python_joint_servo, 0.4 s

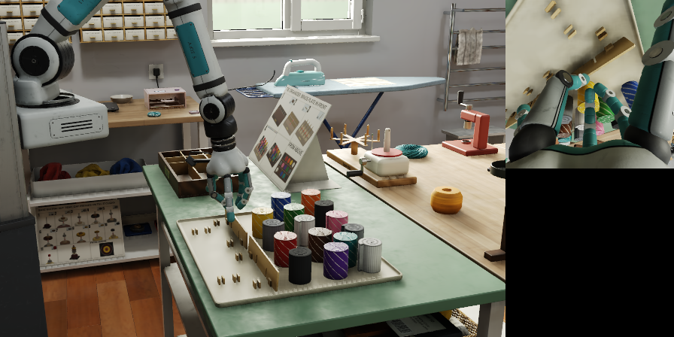R joints 37 37 125 19 10 -36, 419 -252 880, 14 -4 -99, 93 -33 15, 13, tips 0 -14 147, 113 -37 129, 8 12 147, -8 12 147, -112 -37 129. Torso joints 780. Base. Camera -382 -1441 1396, 56 78 -28, 81 -59 -1
arm.servo_j([0.643, 0.652, 2.190, 0.326, 0.166, -0.626])
arm.gripper.move(0.013)
arm.move_thumb(0.000, -0.014, 0.147)
arm.move_index(0.113, -0.037, 0.129)
arm.move_middle(0.008, 0.012, 0.147)
arm.move_ring(-0.008, 0.012, 0.147)
arm.move_little(-0.112, -0.037, 0.129)
torso.move(0.780)
base.move(0.000, 0.000, 0.000)

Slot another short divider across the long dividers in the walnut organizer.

arm.servo_j([0.650, 0.668, 2.179, 0.332, 0.156, -0.640])
arm.gripper.move(0.012)
arm.move_index(0.112, -0.037, 0.130)
